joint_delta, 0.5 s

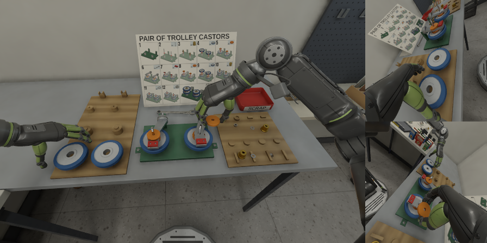R joints 69 39 -51 105 100 -86 -31, 420 -90 142, 0 1 -100, -5 100 1, 37, tips 15 19 125, 24 71 125, 6 72 125, -10 43 56, -22 41 51. L joints 119 101 -120 120 102 -57 -31, 355 365 60, 1 0 -100, -69 72 -1, 96, tips 15 19 119, 21 -113 120, 4 -114 121, -12 -114 117, -28 -111 97. Torso joints 381. Base. Head 0 48. Camera 100 2 490, 67 0 -74, 0 -100 0

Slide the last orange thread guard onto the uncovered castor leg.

R504446481493475515527485t500509499i499496499m500495499r500500500l500500500 L500500500501500500500500t500500500m500500500l500500500 B500500500 E501499
